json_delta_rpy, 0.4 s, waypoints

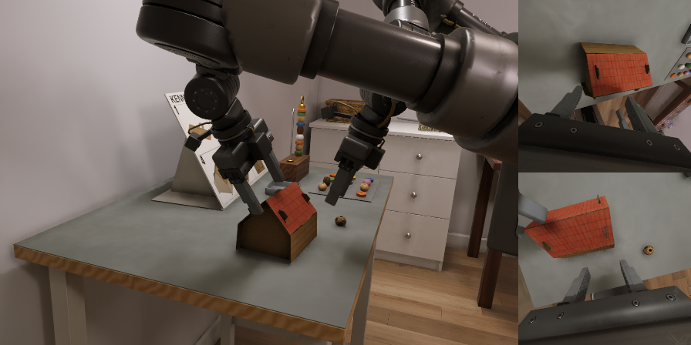R 399 33 107, 32 4 -95, 13 -99 0, 54. L 487 149 122, -25 -46 -86, 5 -89 46, 77. Camera 112 774 346, 51 -82 -25, -84 -54 4

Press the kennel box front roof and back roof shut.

{"right": {"position": {"x": 4.6, "y": -44.6, "z": 37.2}, "rotation": {"roll": 1.4, "pitch": 3.8, "yaw": 0.1}, "grip": 0.76}, "left": {"position": {"x": 3.3, "y": 11.5, "z": 29.1}, "rotation": {"roll": 0.2, "pitch": 0.0, "yaw": 0.0}, "grip": 0.87}}
